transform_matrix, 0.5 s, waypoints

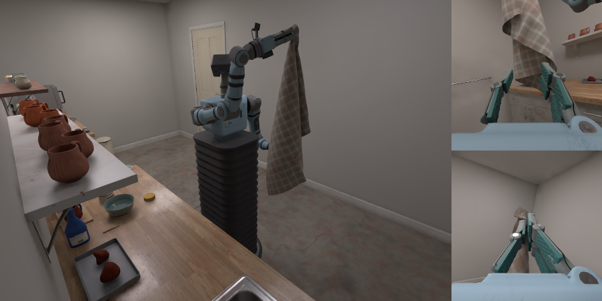R 485 -64 1724, 32 90 31, 91 -38 16, 1. L 377 114 1134, 58 -73 37, -74 -66 -13, 52. Camera 1102 -954 1678, -70 60 -39, 67 74 -4
right matrix: -0.261 0.910 0.321 0.485 -0.226 -0.381 0.896 -0.064 0.938 0.162 0.306 1.724; gripper: 0.001
left matrix: -0.338 -0.745 0.575 0.377 0.205 -0.655 -0.727 0.114 0.918 -0.128 0.375 1.134; gripper: 0.052

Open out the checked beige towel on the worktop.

right matrix: -0.261 0.910 0.321 0.485 -0.228 -0.381 0.896 -0.064 0.938 0.161 0.307 1.725; gripper: 0.004
left matrix: -0.759 -0.455 0.466 0.390 0.010 -0.723 -0.691 0.076 0.652 -0.519 0.553 1.114
